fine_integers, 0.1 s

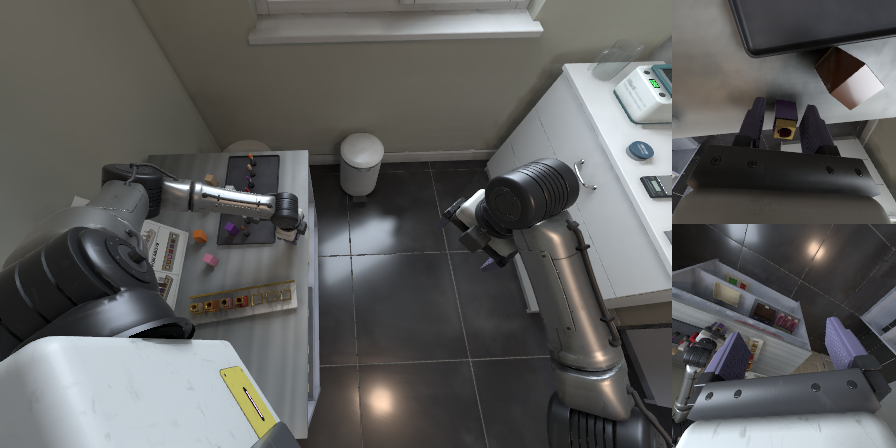R 493 18 382, 0 0 -100, 0 -100 0, 94. L 306 380 27, 0 1 -100, 84 54 0, 44. Base. Camera 198 45 857, 26 30 -92, 76 -65 0
49254,1846,38236,31414,-1,4,9400,30605,37980,2666,-14994,-27590,-80,4429,0,0,0

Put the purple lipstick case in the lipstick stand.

49256,1843,38238,31414,-2,5,9400,30589,37968,2669,-14988,-27593,-83,1729,13,-10,0
